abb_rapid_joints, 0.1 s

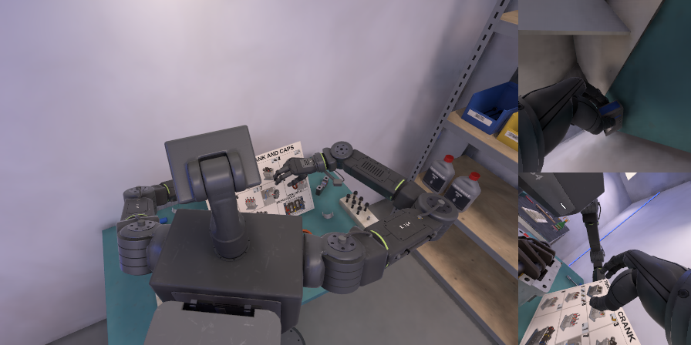R joints 69 60 -74 109 151 -58 -88, 406 -87 296, -7 63 -78, -32 72 61, 44, tips 13 11 104, 20 67 105, 5 67 105, -8 34 56, -18 33 50. L joints 57 35 -86 68 -50 28 26, 608 97 29, 77 -31 -56, 49 85 21, 14, tips 11 -23 104, 18 -50 105, 5 -49 105, -9 -35 47, -18 -35 43. Torso joints 732. Base. Camera -206 -99 976, 69 10 -72, 10 -99 -4
T_ROB_R: MoveAbsJ [69.2,59.5,-74.0,109.1,151.4,-58.4,-88.5], vmax, fine, tool0;
T_ROB_R: g_MoveTo 44.0;
T_ROB_R: Set_thumb [12.5,10.8,104.3];
T_ROB_R: Set_index [19.9,67.5,105.2];
T_ROB_R: Set_middle [4.8,67.3,105.1];
T_ROB_R: Set_ring [-8.2,34.1,55.7];
T_ROB_R: Set_little [-18.1,33.1,49.7];
T_ROB_L: MoveAbsJ [56.9,35.0,-86.4,68.2,-49.5,28.3,25.8], vmax, fine, tool0;
T_ROB_L: g_MoveTo 14.1;
T_ROB_L: Set_thumb [11.4,-22.8,104.2];
T_ROB_L: Set_index [18.1,-49.8,105.5];
T_ROB_L: Set_middle [5.5,-49.2,104.8];
T_ROB_L: Set_ring [-8.8,-35.2,46.8];
T_ROB_L: Set_little [-18.4,-35.1,42.5];
Set_torso [732.1];
Set_base [0.0,0.0,0.0];

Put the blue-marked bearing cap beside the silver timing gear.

T_ROB_R: MoveAbsJ [69.2,59.6,-73.9,109.1,151.4,-58.4,-88.5], vmax, fine, tool0;
T_ROB_R: g_MoveTo 43.9;
T_ROB_R: Set_thumb [12.6,10.4,103.9];
T_ROB_R: Set_index [19.9,67.7,105.3];
T_ROB_R: Set_ring [-8.2,34.1,55.6];
T_ROB_R: Set_little [-18.0,33.1,49.7];
T_ROB_L: MoveAbsJ [57.6,36.2,-86.9,69.9,-49.8,27.9,26.8], vmax, fine, tool0;
T_ROB_L: g_MoveTo 0.1;
T_ROB_L: Set_thumb [15.4,-56.7,88.2];
T_ROB_L: Set_index [16.4,-30.2,96.8];
T_ROB_L: Set_middle [4.2,-32.4,95.8];
T_ROB_L: Set_ring [-9.0,-35.4,46.6];
T_ROB_L: Set_little [-18.1,-35.1,42.4];
